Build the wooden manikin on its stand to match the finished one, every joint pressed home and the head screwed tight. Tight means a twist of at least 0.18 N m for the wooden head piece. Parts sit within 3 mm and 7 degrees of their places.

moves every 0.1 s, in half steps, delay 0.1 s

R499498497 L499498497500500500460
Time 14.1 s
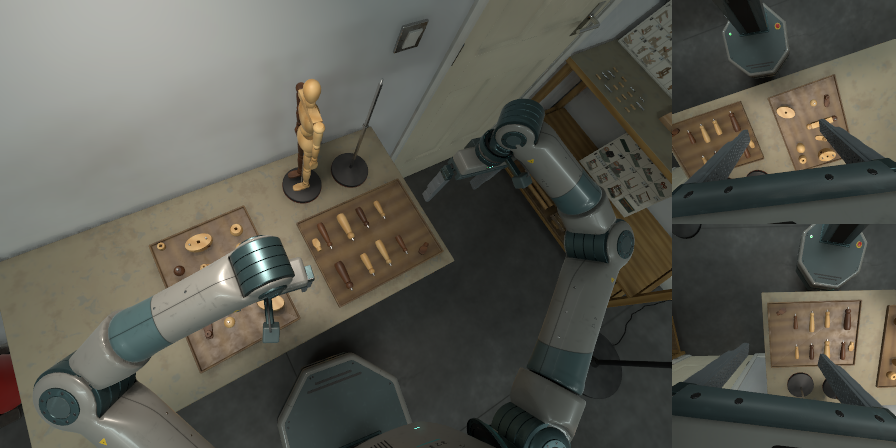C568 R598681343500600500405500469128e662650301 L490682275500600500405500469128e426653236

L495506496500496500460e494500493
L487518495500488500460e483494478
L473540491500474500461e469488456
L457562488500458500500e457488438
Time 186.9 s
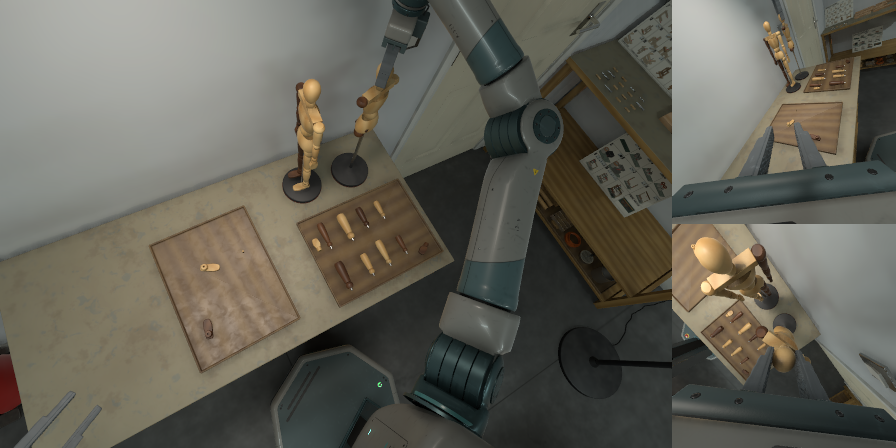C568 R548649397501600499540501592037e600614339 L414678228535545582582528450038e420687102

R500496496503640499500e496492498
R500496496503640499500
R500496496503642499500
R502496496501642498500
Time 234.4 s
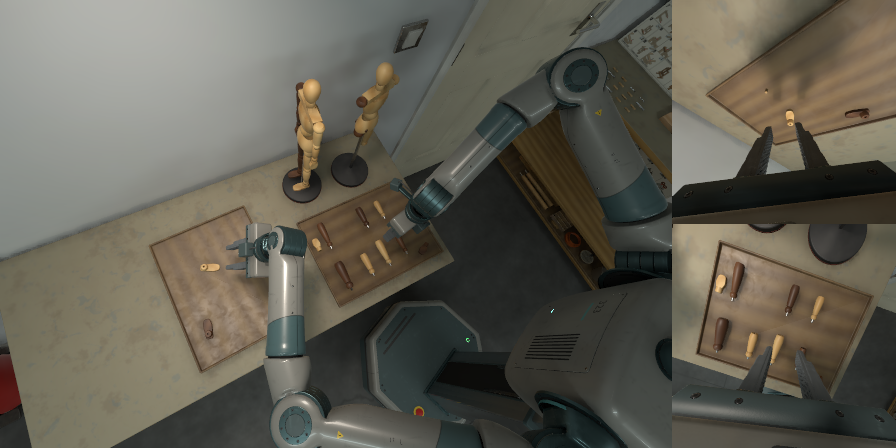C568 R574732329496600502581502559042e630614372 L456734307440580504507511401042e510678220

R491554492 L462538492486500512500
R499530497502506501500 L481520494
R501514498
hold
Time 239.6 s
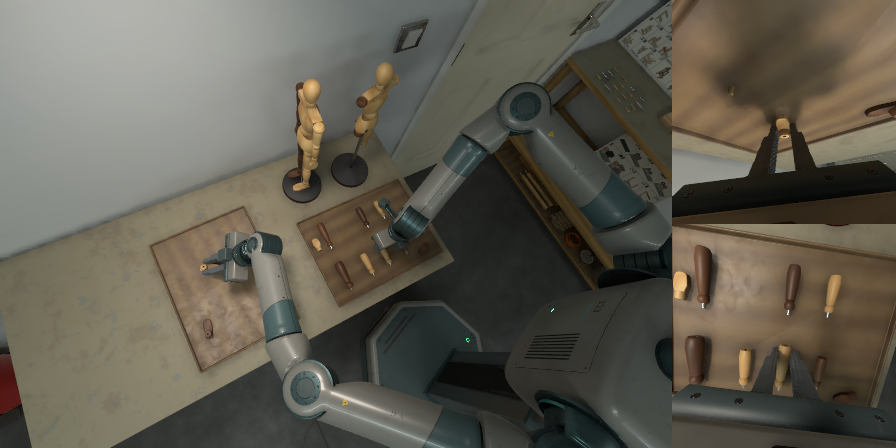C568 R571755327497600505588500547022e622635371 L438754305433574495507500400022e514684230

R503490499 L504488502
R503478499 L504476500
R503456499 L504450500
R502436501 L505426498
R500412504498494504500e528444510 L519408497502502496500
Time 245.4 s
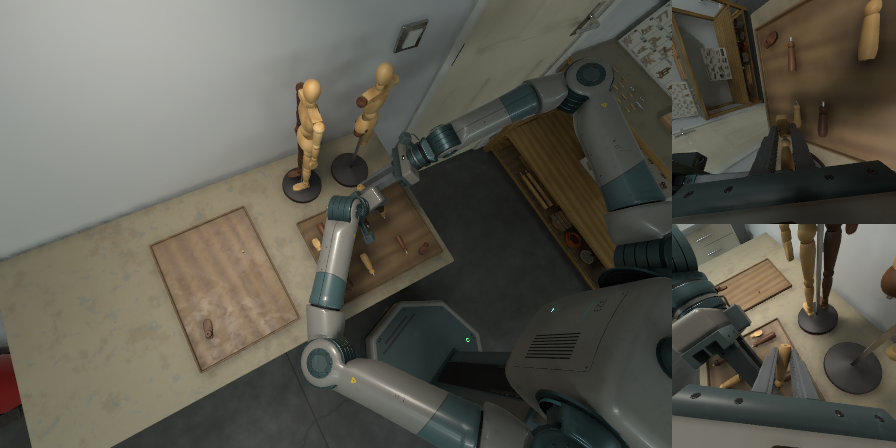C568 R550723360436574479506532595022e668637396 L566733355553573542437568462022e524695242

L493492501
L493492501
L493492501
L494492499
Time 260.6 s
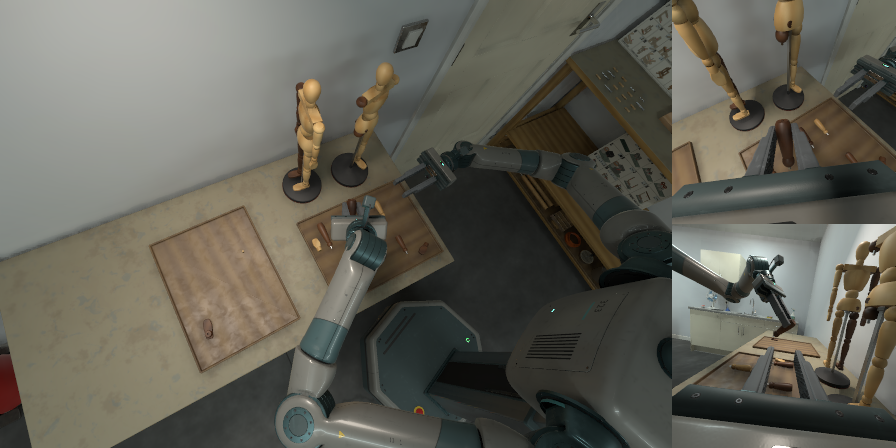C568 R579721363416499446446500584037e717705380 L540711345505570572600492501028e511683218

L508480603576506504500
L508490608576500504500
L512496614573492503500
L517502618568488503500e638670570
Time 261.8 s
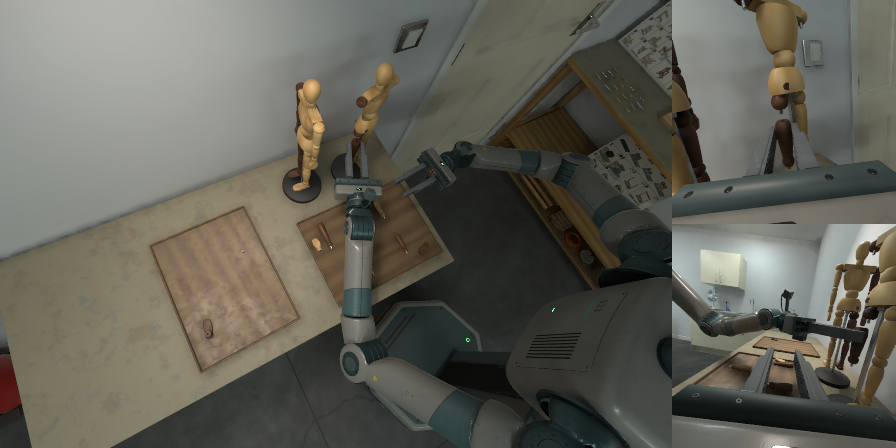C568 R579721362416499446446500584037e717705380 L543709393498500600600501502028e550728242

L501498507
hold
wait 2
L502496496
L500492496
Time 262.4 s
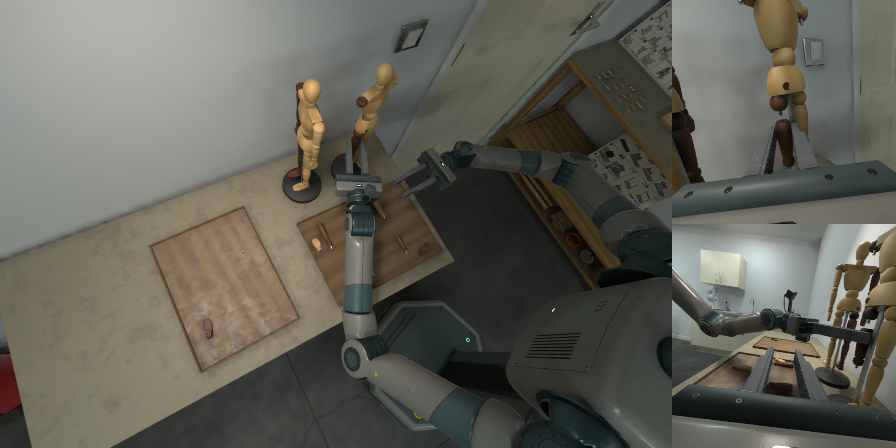C568 R579721362416499446446500584037e717705380 L543709395497500600600500503028e551727244

L501490494501500498500
L501488494
L501488494
L500488496
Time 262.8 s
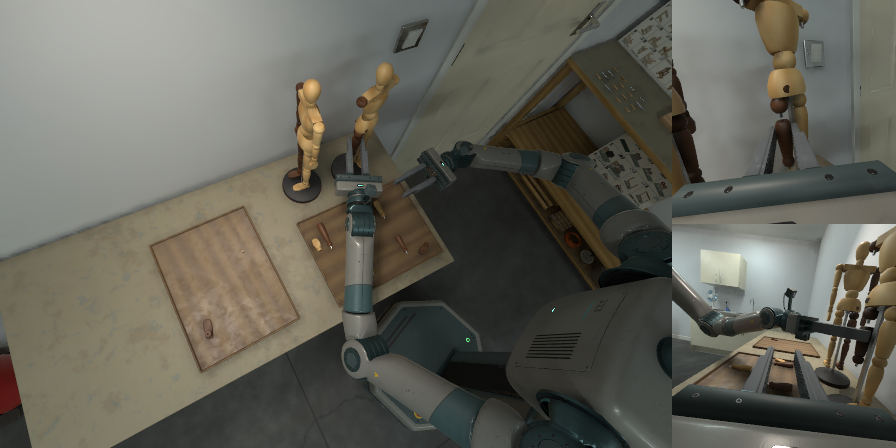C568 R579721363416499446446500584037e717705380 L543708395497500600600500503028e551727244

L500488496
L499488497500500500500
L499488497
L502488496
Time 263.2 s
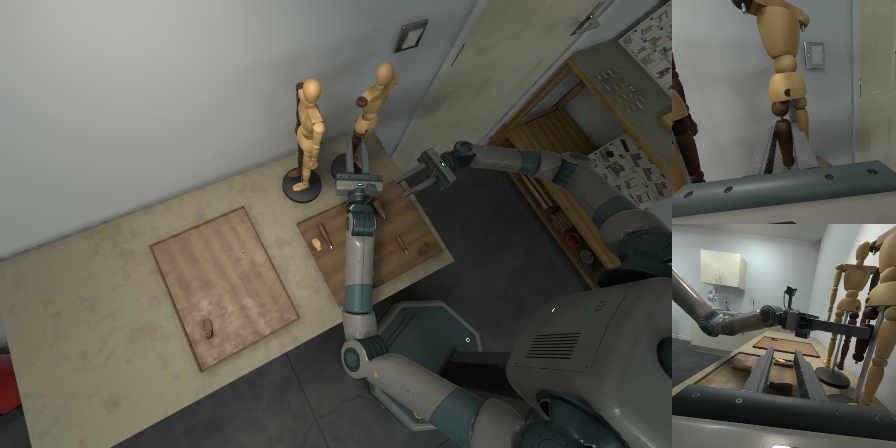C568 R579721363416499446446500584037e717705380 L543706395497500600600500503028e551727244

L502488496
L502488496
L501488498
L501488498
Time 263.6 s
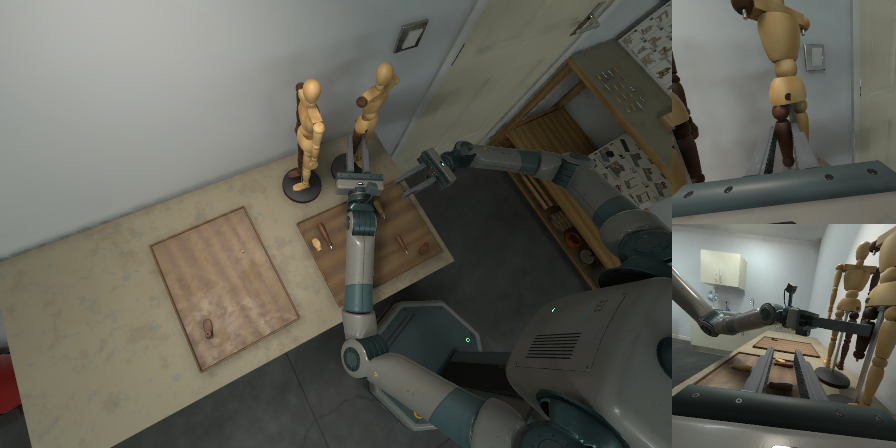C568 R579721362416499446446500584037e717705380 L543705395497500600600500503028e551727245

L499488497
L500488496500500500500
L500486496
L502490496
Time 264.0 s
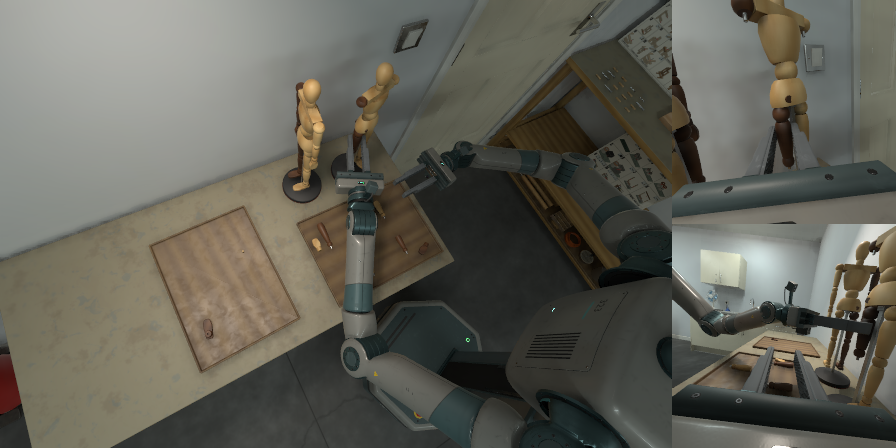C568 R579721363416499446446500584037e717705380 L543704395497501600600500503028e551726245

hold
hold
L502492496
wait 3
L502494496503500499509
hold
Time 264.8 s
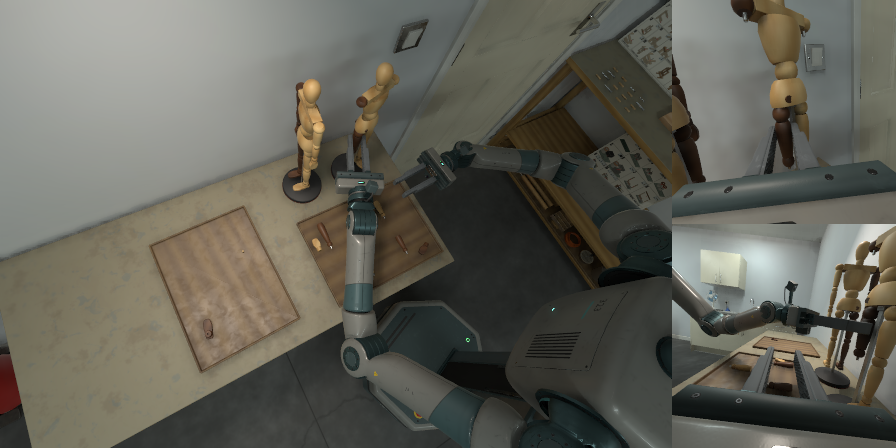C568 R579721363416499446446500584037e717705380 L543704395497501600600500503028e551727245

L502496496502500501509
hold
L501500498500500500509
hold
L502502496
L500504496
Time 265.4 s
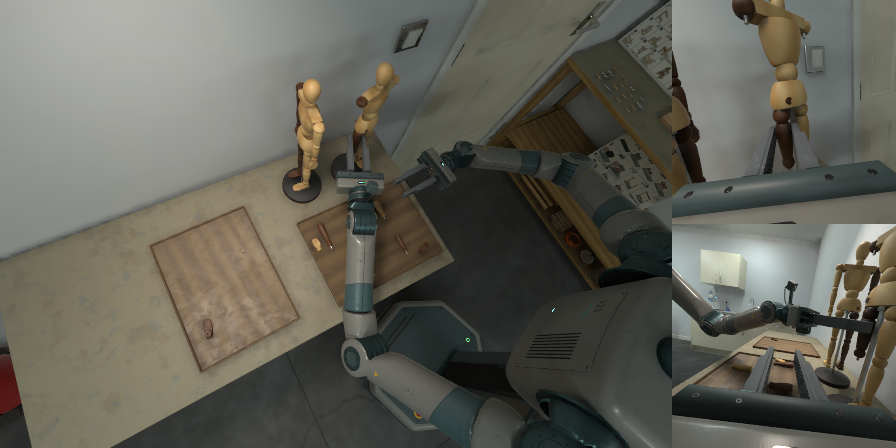C568 R579721362416499446446500584037e717705380 L543703395497501600600499503029e551727245

hold
hold
hold
hold
R493498497510498498505 L501500494500500500515
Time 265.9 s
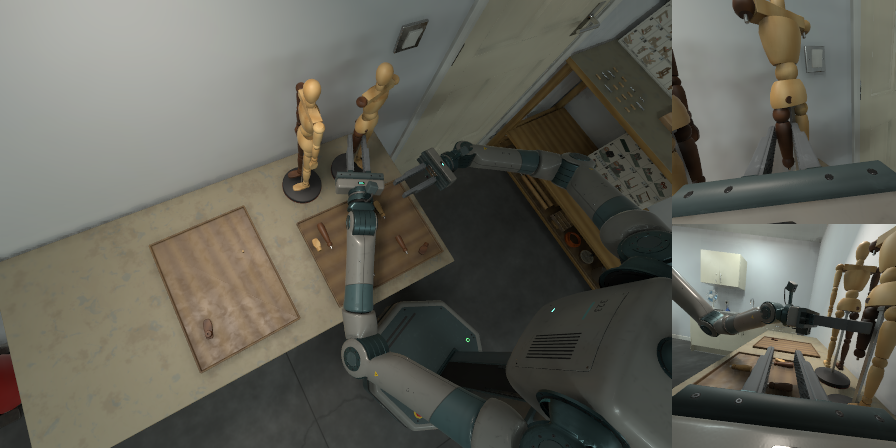C568 R579721362416499446446500584037e717705380 L543704395497500600600499503029e551727245

R485496494520496493500 L500500489500500500514
R474494489537494490500 L502498475
R467494486549492486500 L500496454
R462492482562486483500 L497498425497502503500
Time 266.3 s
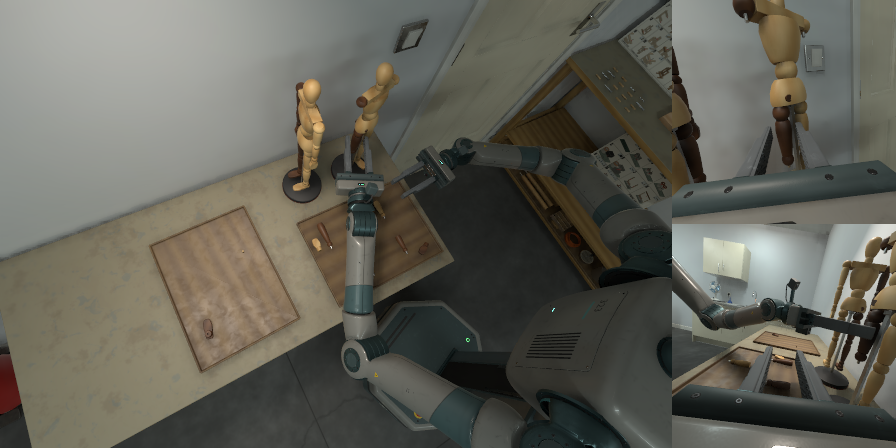C568 R577721362417506445445493583042e715702383 L543704393497501600600499503043e551727244

R460492481567482481500 L488500399492504503500
R458492482569478481500 L477510381483506508500e428482393
R455492479569476481500 L467518373474510511500
R453494478569472481500 L458524369466514514500
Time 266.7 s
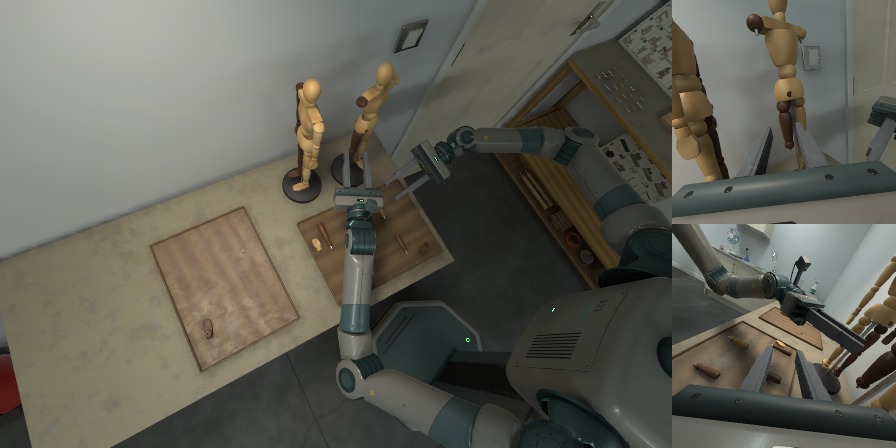C568 R570720359424533445436470570042e706687391 L542705379498505600600501502043e546729231

R451496477570470480500e385400531 L452528369461518516500
R447502477568468479500 L450532368458520517500
R441504475566466478500 L448532367455522518500
R436510471564462477500 L450532368456522516500
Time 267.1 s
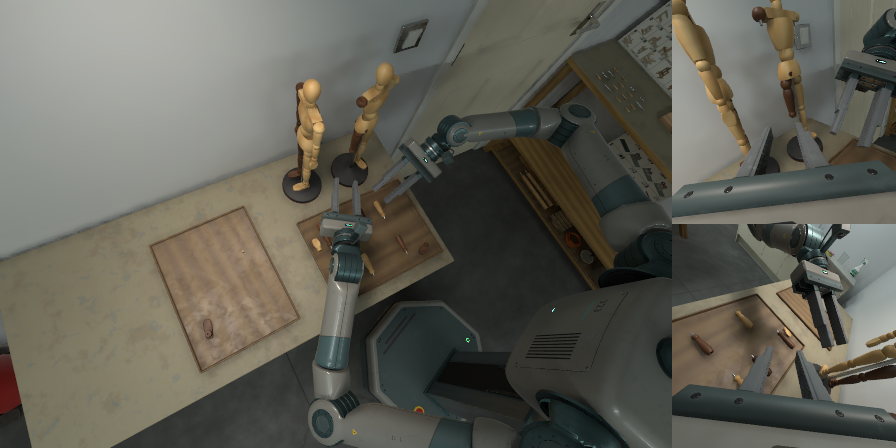C568 R562720355438561451422454543042e688671397 L534710357505525597599509492043e528715210

R433516469562460476500 L449530370456524516500
R426522469561460474500 L448528367456524516500
R423528467557460472500 L447526364457526514500
R417534465556458470500 L448526363457526514500
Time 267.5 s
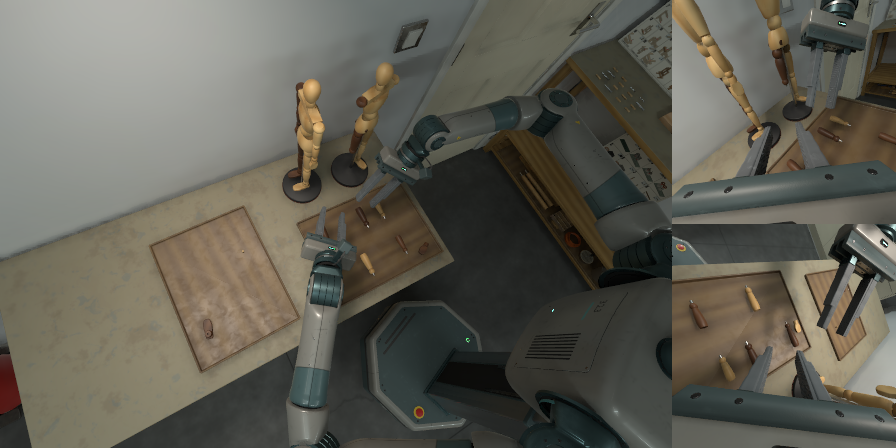C568 R550723350457583466410456507042e662660394 L526716336513549586596515477043e516695193

R412542461553458466500 L448528361458528512500
R409548459552458465500 L450528361460528513500
R411554460548460464500 L450528361460530511500
R426558464539466469500 L449526363459530511500
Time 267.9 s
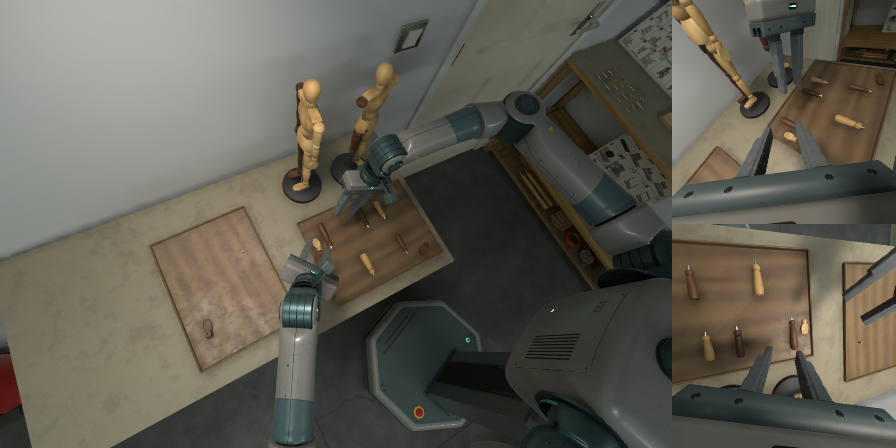C568 R535730344479597486407476473042e630653379 L517721313520569569590514460043e513683181

R443558471531474474500 L449524365459530511500
R466552483520484484500 L451522370459530509500
R483542493510490491500 L453520380462528508500
R496526498 L462516401470522505500e495470491
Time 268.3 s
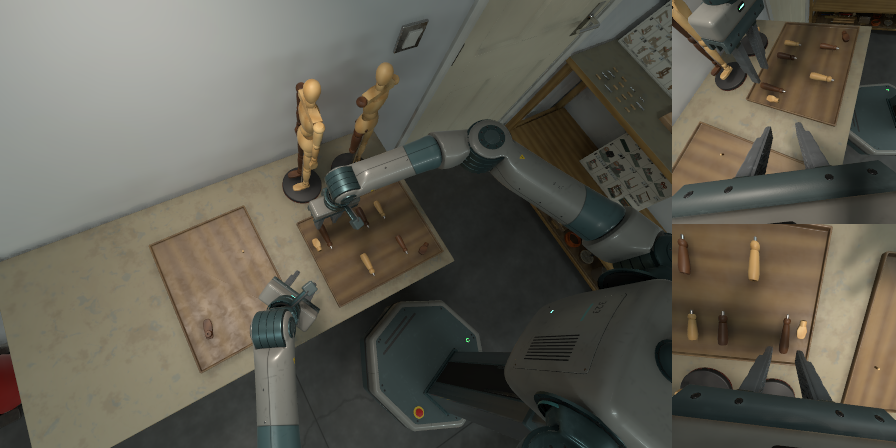C568 R524739339497600504411499455042e608655357 L509726290526584548581508442043e512676175

R500512500 L472512427477516503500e496482498
L483504458486510503500e497488503
L492502479
hold
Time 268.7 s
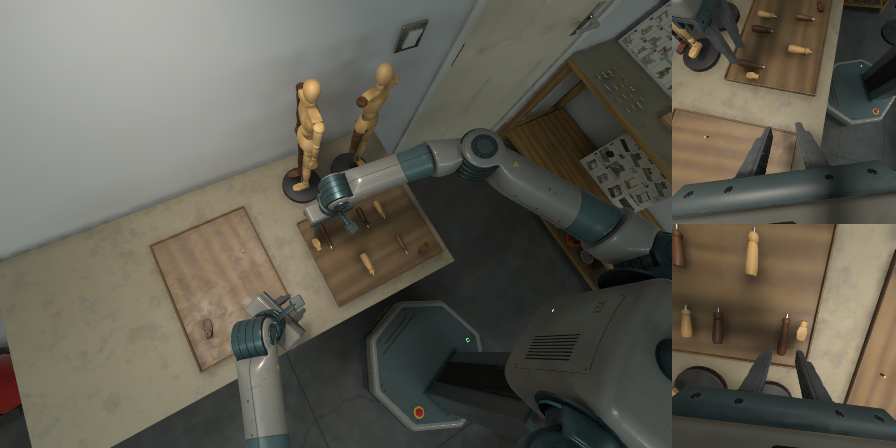C568 R523743339498600506412501453042e606657355 L503728276528590532575501433043e512672173

hold
hold
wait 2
R506498502 L504498502
L505496504
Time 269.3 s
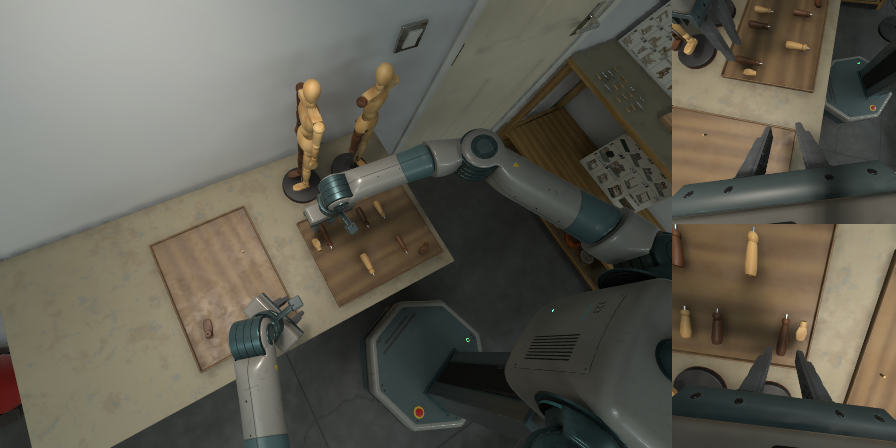C568 R523743339498600505412501453042e606657355 L503729275528591531574500433043e511672173

hold
hold
R504496502
L503498499
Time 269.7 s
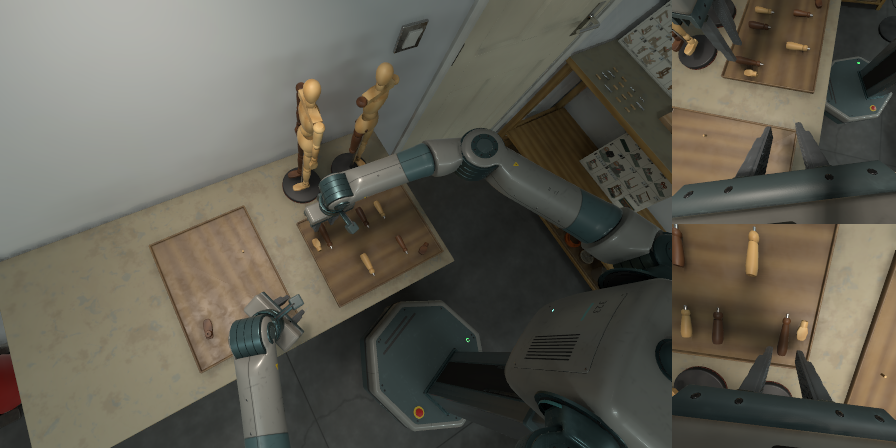C568 R523743339498600505412501453042e606657355 L503728276528591531574500433043e511672174

hold
R504500500
R506506502
R507518505
R508532508
R508546508499502502500
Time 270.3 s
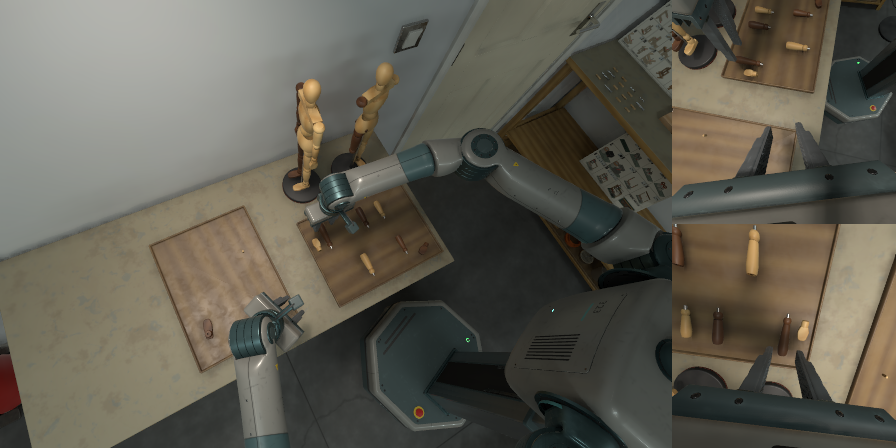C568 R523744340498600505412501453042e606657355 L503729275528591531574500433043e511672173

R506550507
R502546505
R503534503
R502522501
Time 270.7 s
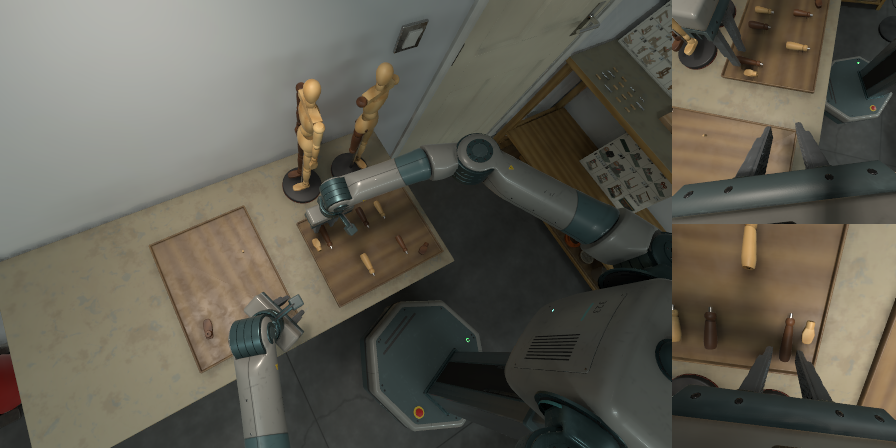C568 R524752341498600505411500453042e607662355 L503729275528591531574500433043e511672173

hold
hold
hold
hold
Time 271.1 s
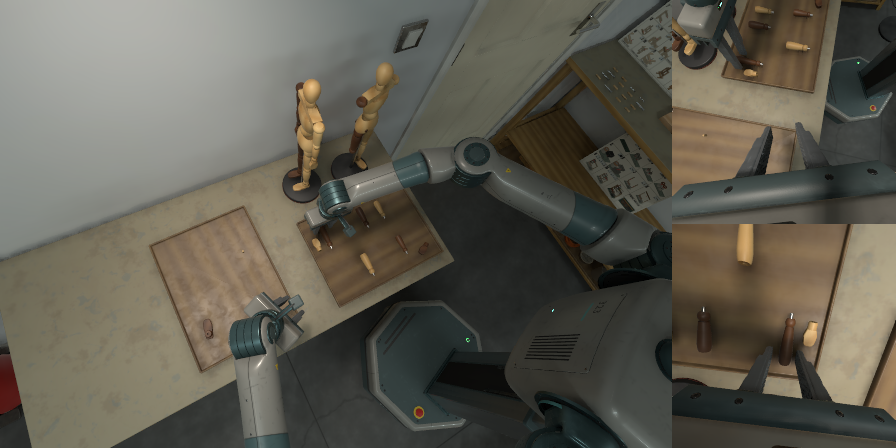C568 R524755341497600505411500453042e606664354 L503729275528591531574500433043e511672173

R503498499500500500460
R503498499500500500460
R503498499500500500463
hold
hold
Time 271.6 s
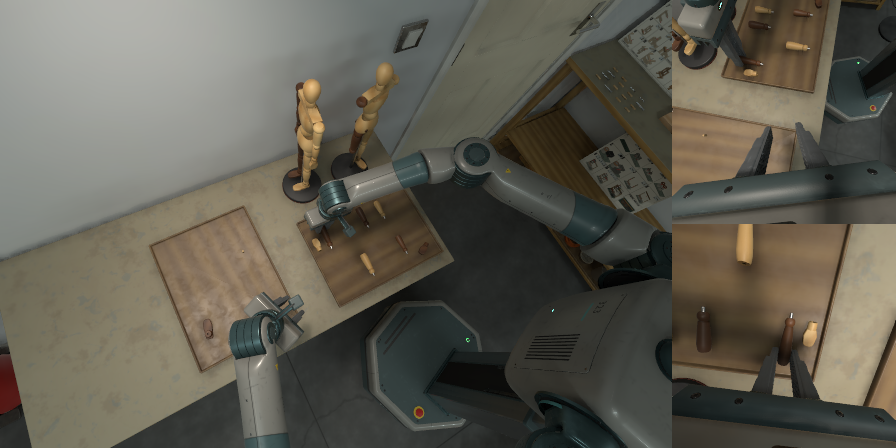C568 R524755341497600505411500453022e606664354 L503729275528591531574500433043e511672173

hold
L491496492500494500500
L476494481497486501500
L448488465497474501500
L423484450495462502500
L403484441497452503500
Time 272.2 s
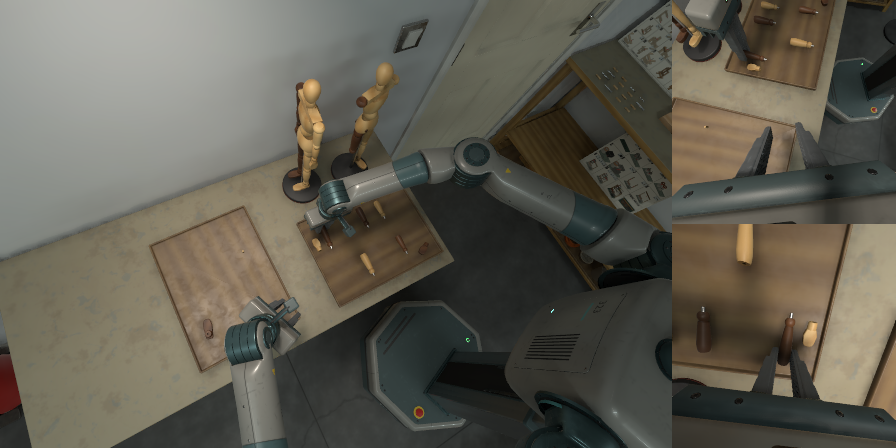C568 R524755341497600505411500453022e606664354 L499728273526591532578499438043e512671171

L393490435497446501500
L389498433499442502500
L387504434504440502500
L385510438507438503500
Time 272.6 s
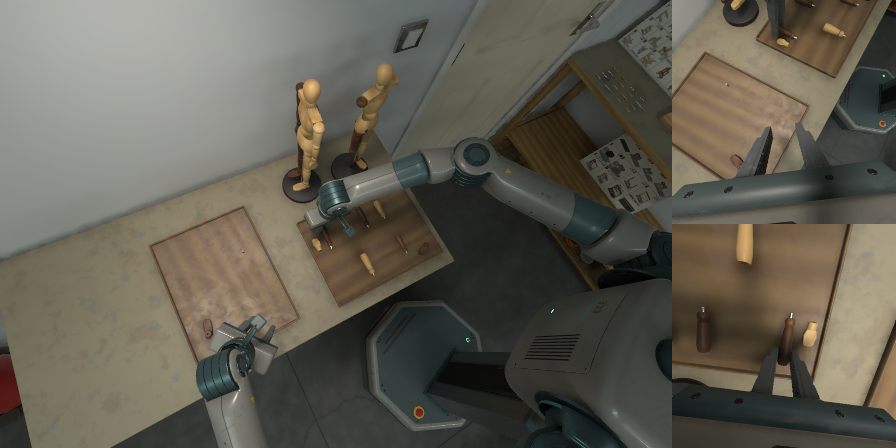C568 R524755341497600505411500453022e606664354 L482727262515592536593499464043e514668163

L385518443512436503500
L388528452516434503500
L395540462521436502500
L413550480520446504500
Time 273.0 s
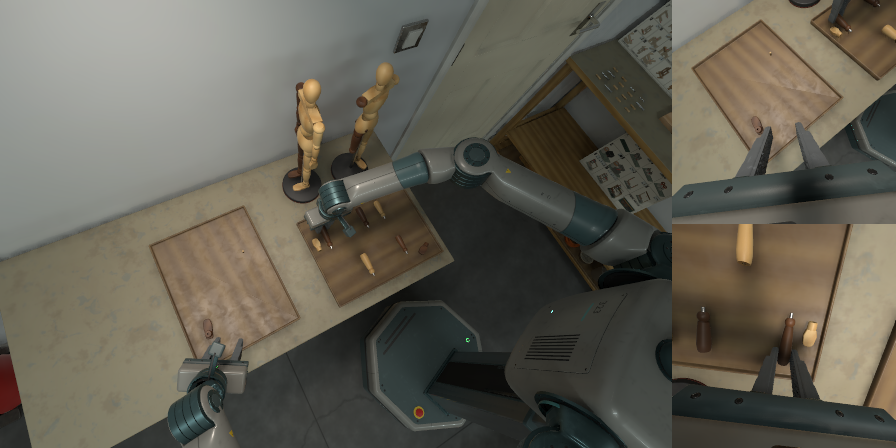C568 R524755341497600505411500453022e606664354 L462730252500590545600500500043e517667156

L434554496518458503500
L461548510512474503500
L480536516
L495520513
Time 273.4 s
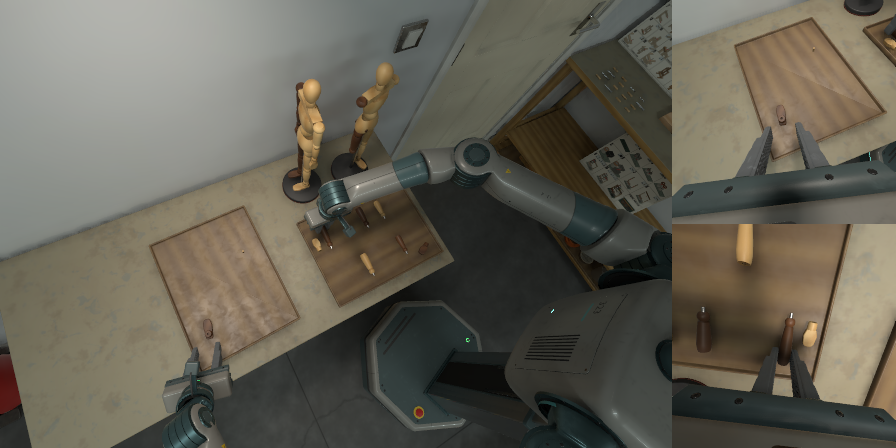C568 R524755341497600505412500453022e606664354 L449738250486584552597500526043e519670154

hold
hold
hold
L503502503500498500500
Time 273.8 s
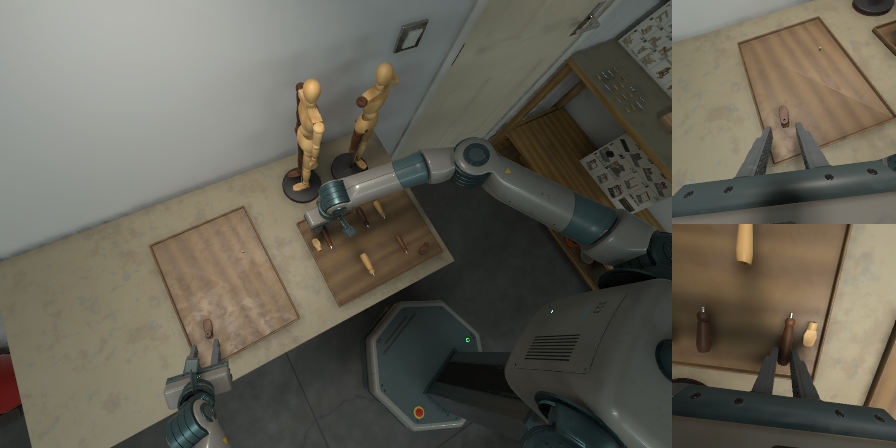C568 R524755341497600505411500454022e606664354 L448741251485584552596500528043e519672156

L502510510
L501524518e492512523
L499536523500498500500
L497542527
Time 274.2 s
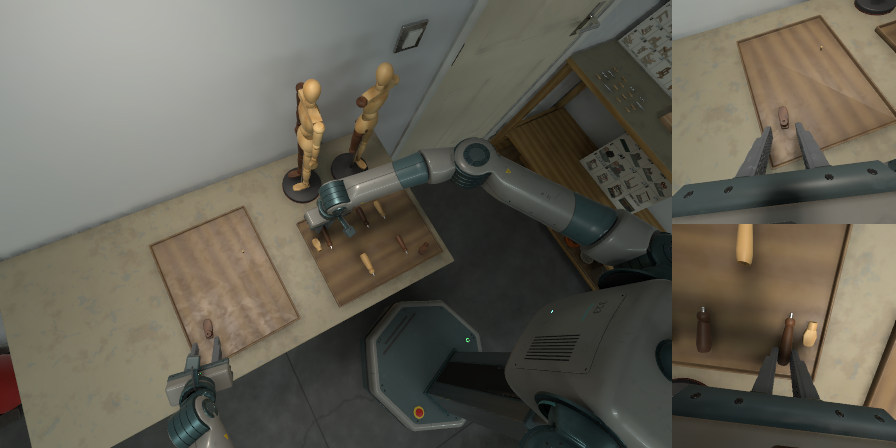C568 R524755341497600505411500454022e606664354 L448744253485584552596500529043e518673157

L496544529
L497540523
L497532518
L497520512
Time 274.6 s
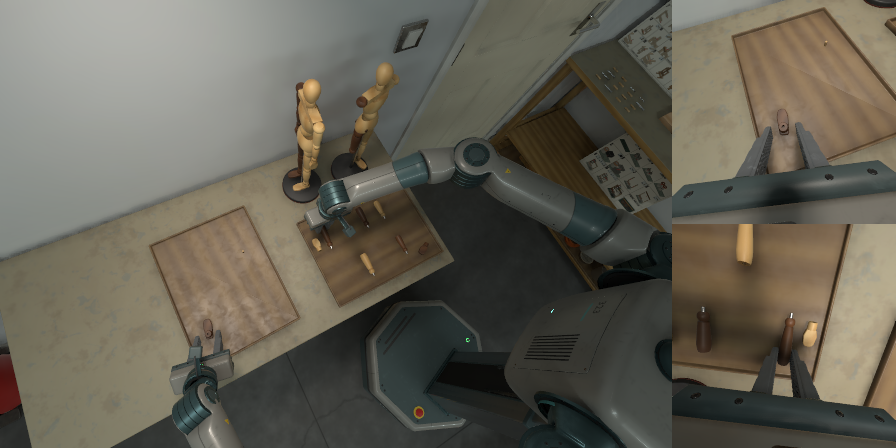C568 R524755341498600505412500453022e606664354 L447752257485584552596499529043e517677162

L501512509
L502504505
hold
hold
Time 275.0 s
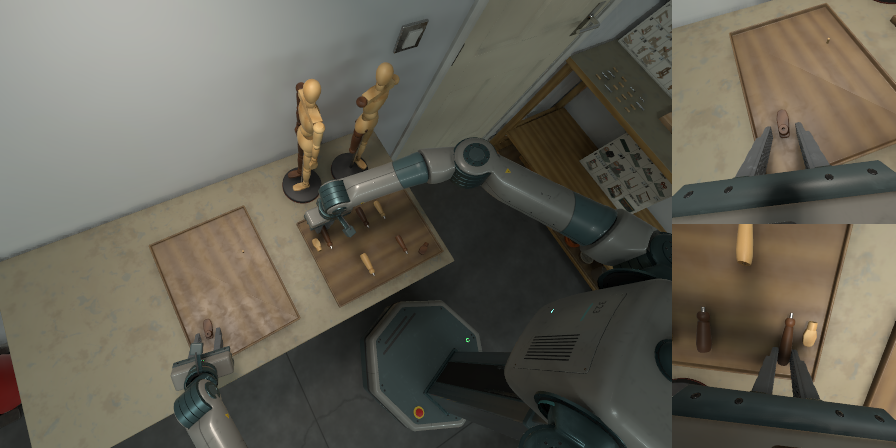C568 R524755341497600505411500453022e606664354 L446754259484584552596500529043e516679164

hold
L503496499499500502460
L503496499499500502460
L503496499500500500472
hold
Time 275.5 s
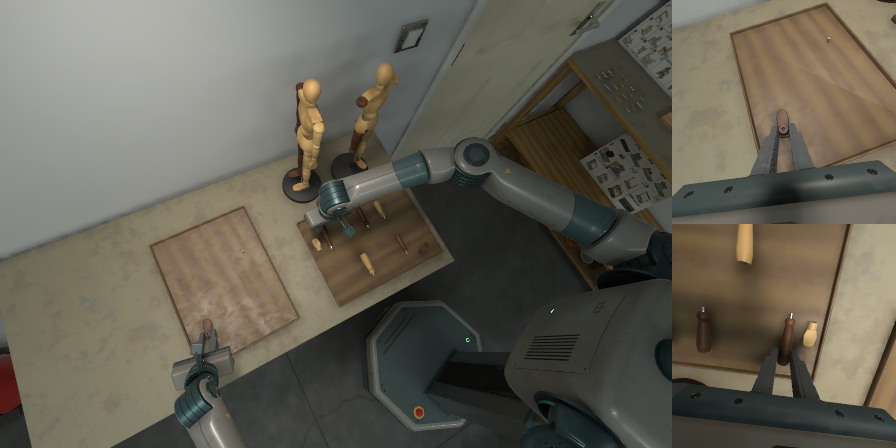C568 R524755341497600505411500453022e606664354 L446754259484584552596500530019e516679164

L504496502
hold
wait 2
R504490500 L503488499
R504478500 L503476499
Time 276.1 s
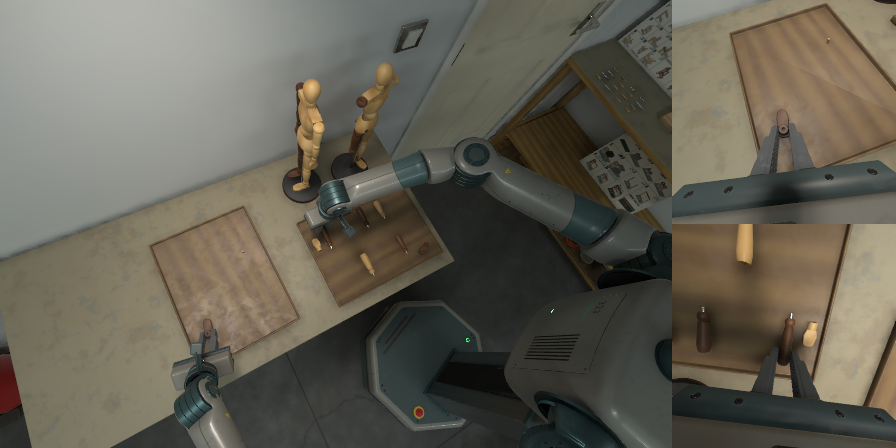C568 R524755341497600505411500453022e606664354 L446754259484584552596500529019e516679164

R504454500 L503452499
R505430498499498502500 L507428503499502502500
R504410500500492504500 L519410512498510504500
R505400498500484511500 L532406527496520505500
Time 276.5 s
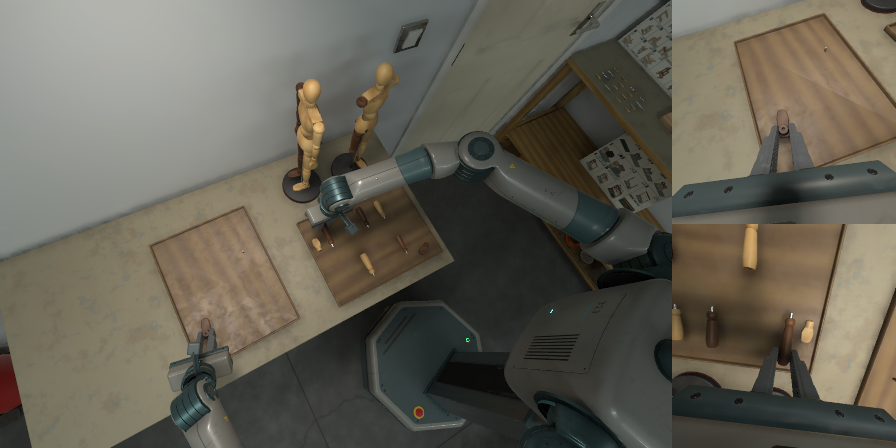C568 R524748341497600505412499453022e607661356 L447746259484584552596500529019e516676163

R506402496500472520500 L556414548493536506500
R509408493500460526500e551444559 L578428566492550509500e489490526
R513420490502448531500 L599444579491562511500e480488548
R519428486505442535500 L610454584491568511500e480494557
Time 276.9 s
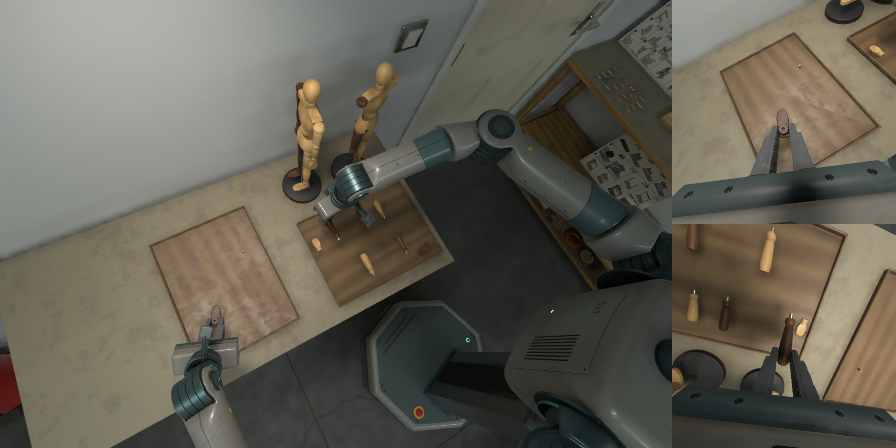C568 R524732340484599504422490438022e613651364 L456733267491585551600506508019e515672164

R527434483508438538500 L615460588491572511500
R534440482510438539500 L615466588493572510500
R539444480512438538500 L615470588496574509500
R543448475515440537500 L616472584499574508500
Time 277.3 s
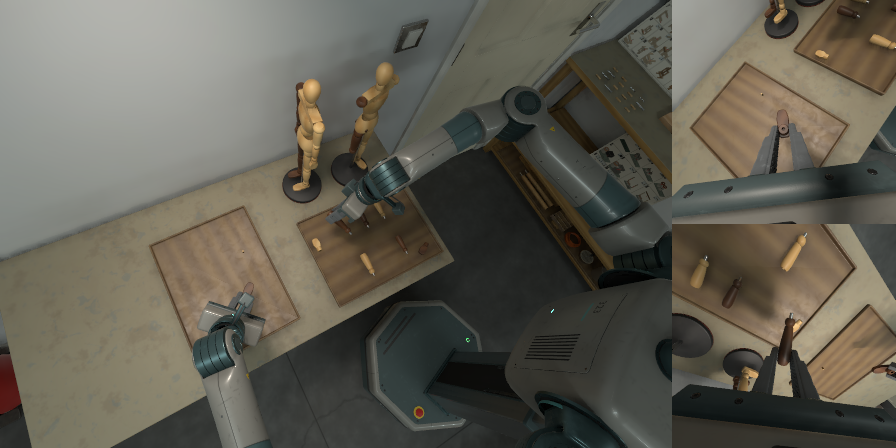C568 R528721338462593499452480415022e626644376 L474727282506588548594512467019e511671173

R547452472518440538500 L620478581501576509500
R549454471521440537500 L621484578503576508500
R553458468523442538500 L622492580506576507500
R555460467525444539500 L622496582507576503500
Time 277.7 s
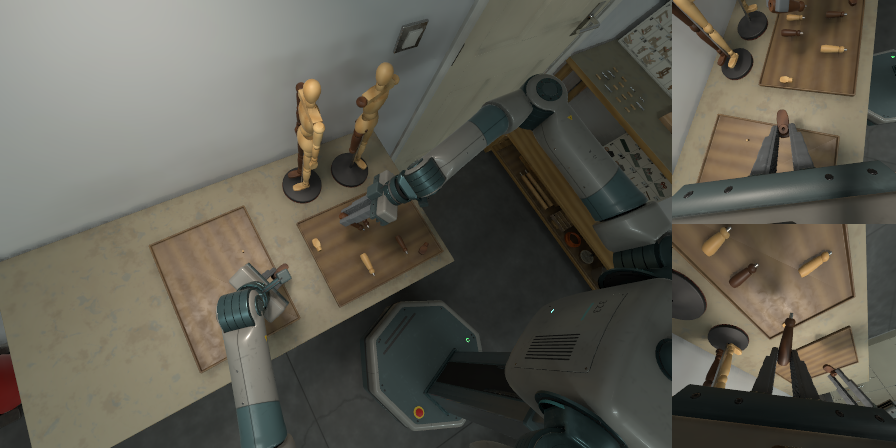C568 R535713333444583493489484402022e641643385 L493724296521588542570516430019e509672186

R558464466527444540500 L623502583508576501500
R560464467527446540500 L624506581511576500500
R562466468527448538500 L626512577514576497500
R558468470527454538500 L623518574515574495500
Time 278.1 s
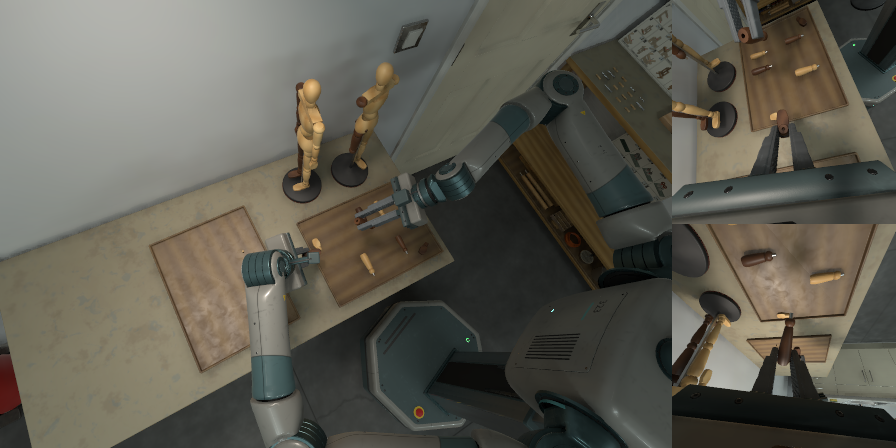C568 R545707328430570484523500403022e654645392 L514724311537587533532521408019e508676203

R547474477522464529500 L624522572517574492500
R533482484517474522500 L621526573520572489500
R519490491510484513500 L621528573521570485500
L620528571522568483500
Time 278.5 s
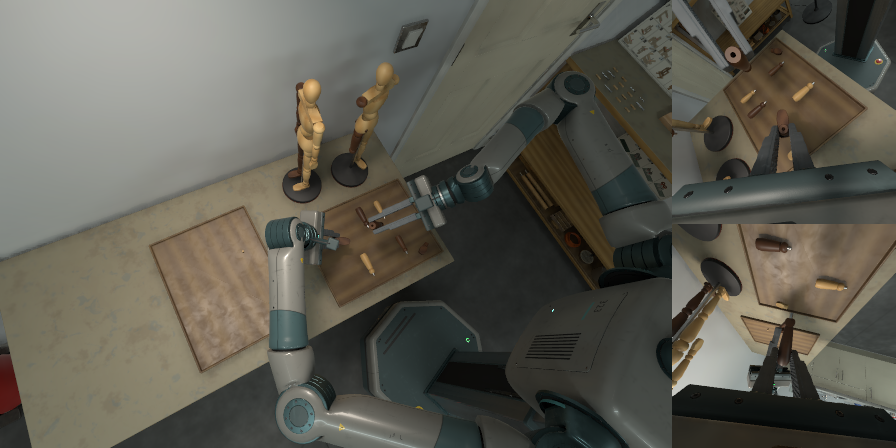C568 R552703325423560477540518410022e666648396 L534728324554582522492530405019e512681223

L625524564525566478500
L629514555526564474500
L624496542525558472500
L611474525523550471500
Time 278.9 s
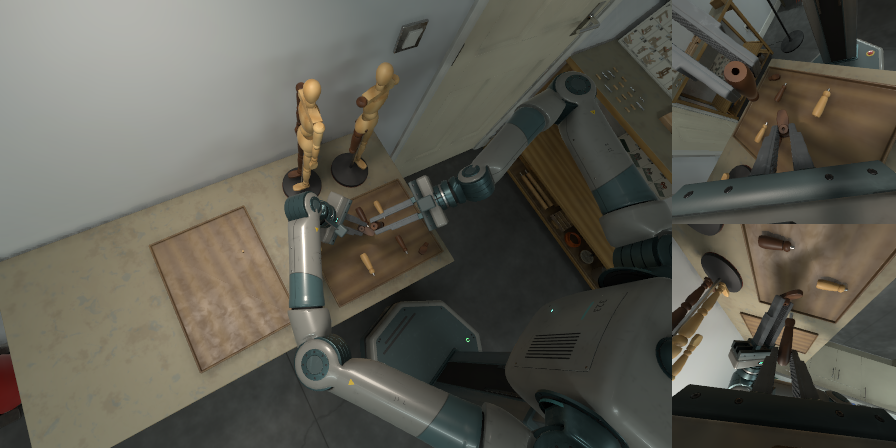C568 R553703325423559476542519411022e667648396 L554732335570571509463546419019e520688243

R502498496 L582458507517538475500
L549448493513526479500
L517450486
L498458484
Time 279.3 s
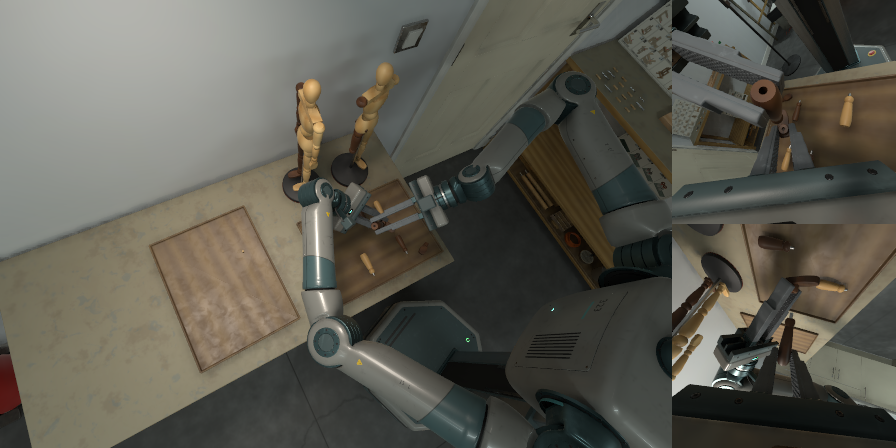C568 R553703325423559476542519411022e667648396 L567726337580561499454559434019e527691253

L491470485
L492482488
hold
hold
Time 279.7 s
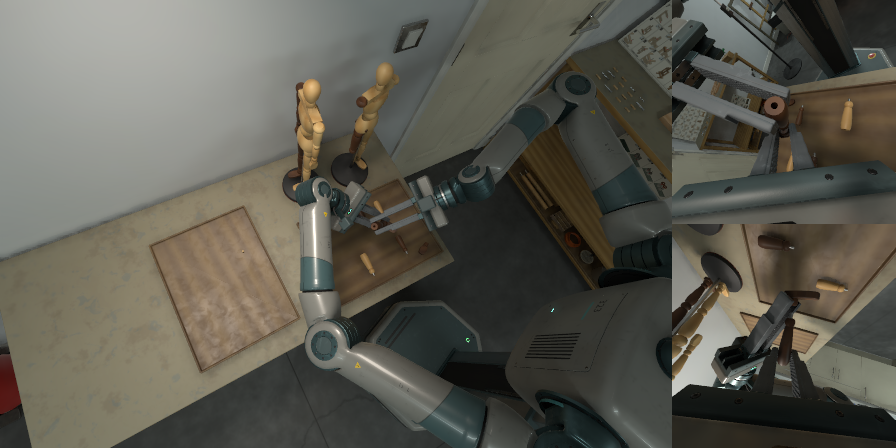C568 R553703325423559476542519411022e667648396 L566721335581559499454561435019e525689252

L501496498
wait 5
R500498496 L500498496
R498498495
hold
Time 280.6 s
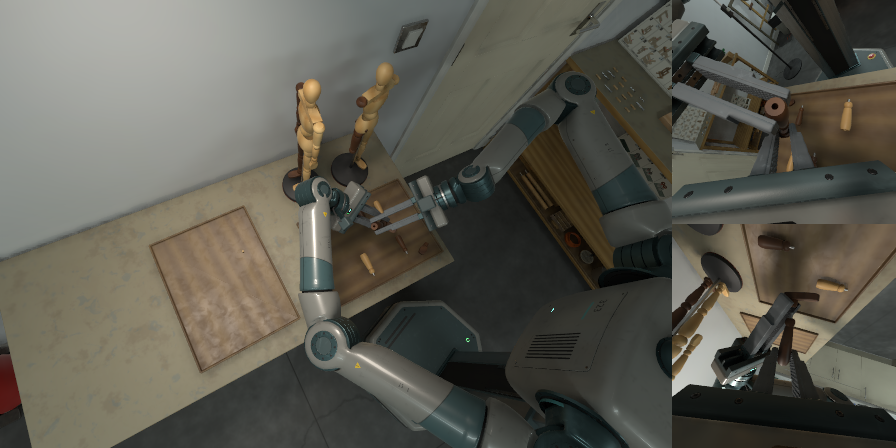C568 R553703325423559476542519411022e667648396 L566721335580559499454560435019e525689252

L500500496
hold
hold
hold
L500496496498502499500
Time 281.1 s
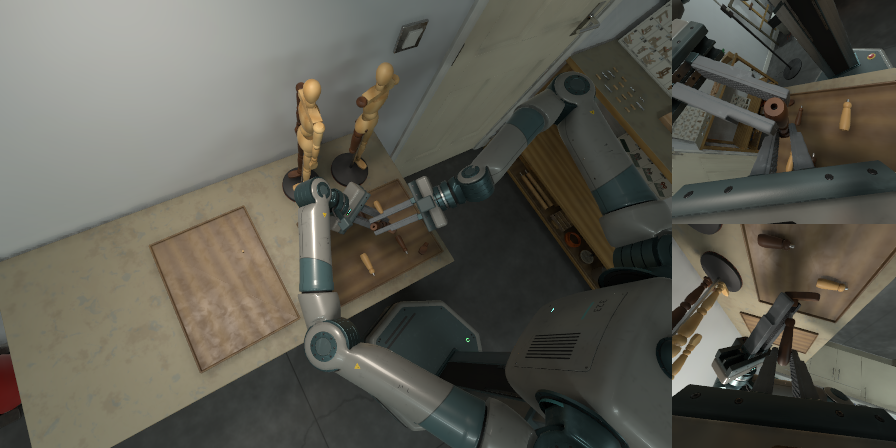C568 R552703324423559476542519411022e667648396 L566721335581559499454561435019e525689251

L499492493498504499500
L496488490496506498500
L496488490
L496488490496504498500
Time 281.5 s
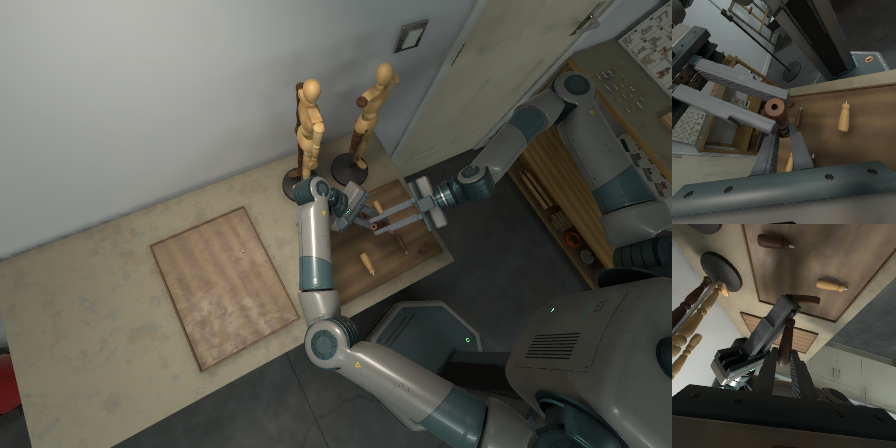C568 R552703324423559476542519411022e667648396 L565720334581559496453560435019e525688252

L497488492498502499500
L496488494
L496490494
L496490494
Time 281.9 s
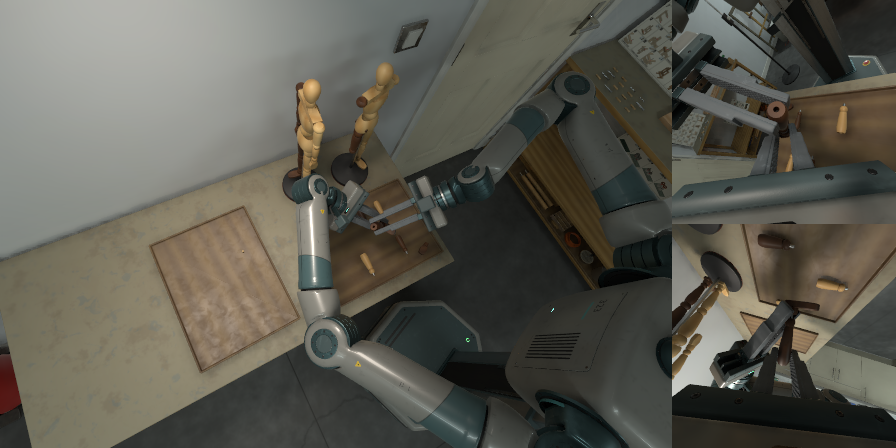C568 R552703324423559476542519411022e667648396 L564719333581558494453559435019e525687253

L497490492
L496490494
L496490494
L496490494
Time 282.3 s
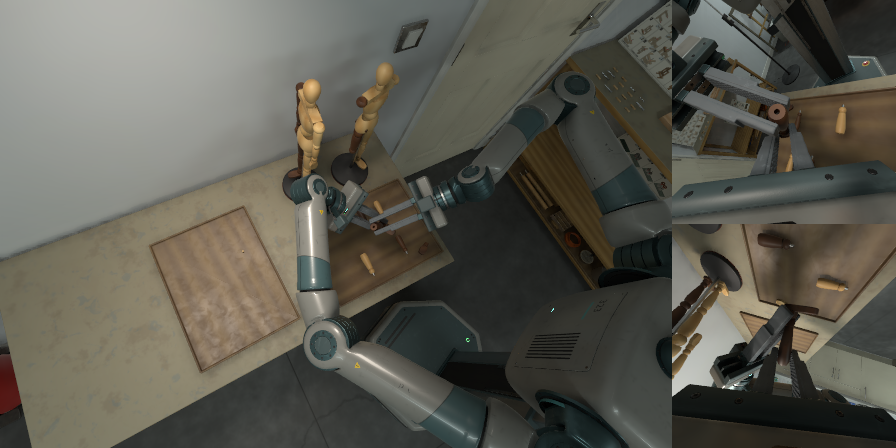C568 R552703324423559476542519411022e667648396 L564718332581558494453559435019e524687252

hold
hold
hold
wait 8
L500494496500500500509
